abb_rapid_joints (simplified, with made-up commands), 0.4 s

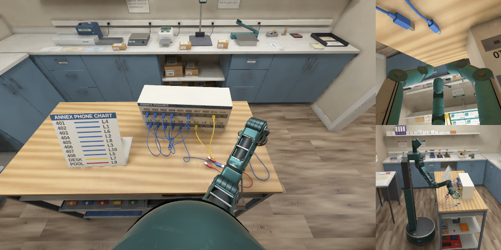R joints 34 32 87 -16 -92 -64, 587 -323 119, 73 -10 -67, 57 62 54, 23, tips 0 -18 152, 22 13 152, -14 8 152. Torso joints 752. Base. Head 0 50. Camera 107 0 743, 64 0 -77, 0 -100 0
MoveAbsJ [34.2,32.2,86.8,-16.3,-92.4,-63.6], v10, fine, tool0;
g_MoveTo 23.1;
Set_thumb [0.0,-18.2,152.5];
Set_index [22.0,12.7,152.4];
Set_middle [-13.8,7.9,152.1];
Set_torso [751.9];
Set_base [0.0,0.0,0.0];
Set_head [0.0,50.0];

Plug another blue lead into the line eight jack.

MoveAbsJ [34.1,32.3,87.4,-16.4,-93.1,-63.8], v150, fine, tool0;
g_MoveTo 23.2;
Set_thumb [0.0,-18.1,152.4];
Set_index [21.9,12.6,152.4];
Set_middle [-13.7,8.2,152.1];
Set_torso [710.4];
